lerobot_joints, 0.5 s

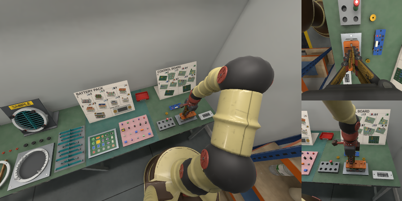R joints 17 6 41 106 0 27 57, 456 -129 107, 0 0 -100, 96 28 0, 1. Torso joints 262. Base. Camera 48 186 941, 55 -3 -83, -5 -100 0
{"j1.pos": 16.9, "j2.pos": 6.2, "j3.pos": 41.2, "j4.pos": 105.6, "j5.pos": 0.0, "j6.pos": 26.9, "j7.pos": 57.0, "grip.pos": 1, "t1.pos": 261.6, "forward.pos": 0.0, "left.pos": 0.0, "turn_left.pos": 0.0}

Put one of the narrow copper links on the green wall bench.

{"j1.pos": 16.9, "j2.pos": 5.8, "j3.pos": 40.9, "j4.pos": 105.7, "j5.pos": 0.0, "j6.pos": 27.6, "j7.pos": 57.0, "grip.pos": 0, "t1.pos": 261.6, "forward.pos": 0.1, "left.pos": 0.1, "turn_left.pos": 0.0}
